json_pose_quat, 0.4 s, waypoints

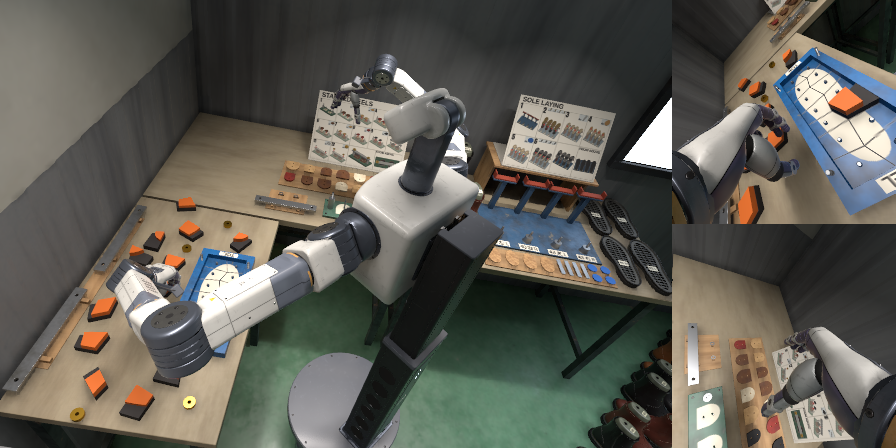R 538 -317 377, 0 0 -100, 100 0 0, 96, tips 15 -12 123, 21 106 124, 4 106 125, -13 107 122, -28 104 102. L 423 442 84, 1 0 -100, -57 82 -1, 46, tips 15 -16 124, 24 -77 125, 6 -77 125, -10 -41 66, -22 -39 59. Camera -276 712 1066, 43 -59 -68, -70 -70 16
{"right": {"position": [0.538, -0.317, 0.377], "rotation": [0.000, -0.707, -0.707, 0.000], "gripper": 0.096, "thumb": [0.015, -0.012, 0.123], "index": [0.021, 0.106, 0.124], "middle": [0.004, 0.106, 0.125], "ring": [-0.013, 0.107, 0.122], "little": [-0.028, 0.104, 0.102]}, "left": {"position": [0.423, 0.442, 0.084], "rotation": [0.005, -0.297, 0.955, -0.002], "gripper": 0.046, "thumb": [0.015, -0.016, 0.124], "index": [0.024, -0.077, 0.125], "middle": [0.006, -0.077, 0.125], "ring": [-0.010, -0.041, 0.066], "little": [-0.022, -0.039, 0.059]}}

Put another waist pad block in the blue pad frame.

{"left": {"position": [0.450, 0.478, 0.085], "rotation": [0.005, -0.508, 0.861, -0.001], "index": [0.024, -0.078, 0.125]}}
